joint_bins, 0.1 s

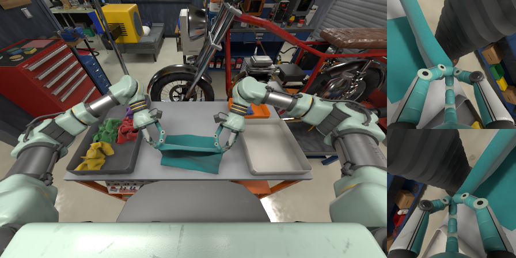R joints 76 39 -83 102 155 -110 103, 357 -119 1072, -58 30 -76, 79 1 -61, 4, tips 0 -6 146, 11 6 145, -8 8 146. L joints 64 40 -65 97 160 -129 112, 376 153 1071, -58 -34 -74, -79 2 61, 0, tips 0 5 146, 7 1 141, -6 -9 144. Torso joints 505. Base. Head 0 52. Camera 102 0 1533, 61 0 -79, 0 -100 0

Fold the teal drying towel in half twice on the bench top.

122 129 128 132 121 132 127 30 128 128 128 128 128 128 128 128 128 122 129 127 131 122 131 127 24 128 128 128 128 128 128 128 128 128 128 128 128 128 128 128
